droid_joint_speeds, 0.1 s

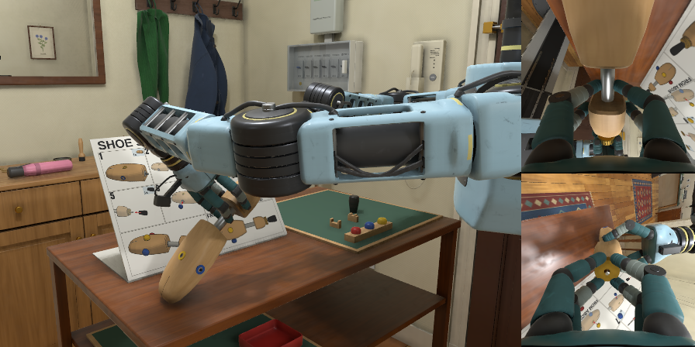R joints 79 51 -77 123 -104 48 -153, 461 -14 202, 39 66 -64, 50 43 75, 4, tips 21 -10 129, 19 11 129, -19 10 130, -19 -13 130. L joints 82 21 -80 55 -59 95 4, 502 51 147, -40 -51 -76, 83 -55 -6, 11, tips 19 13 130, 19 -14 131, -19 -32 131, -19 31 131. Torso joints 723. Base. Camera 146 790 387, 36 -91 -21, -93 -37 0

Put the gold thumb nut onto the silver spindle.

[-0.02, -0.08, -0.03, -0.06, -0.07, -0.02, 0.03, 1.00, 0.000, 0.000, 0.000, 0.000, 0.000, 0.000, 0.000, 0.000, 0.000, 0.000, 0.000, 0.000, 0.00, 0.00, 0.00, 0.00, 0.00, 0.00, 0.00, 1.00, 0.000, 0.000, 0.000, 0.000, 0.000, 0.000, 0.000, 0.000, 0.000, 0.000, 0.000, 0.000, 0.000, 0.000, 0.000, 0.00]
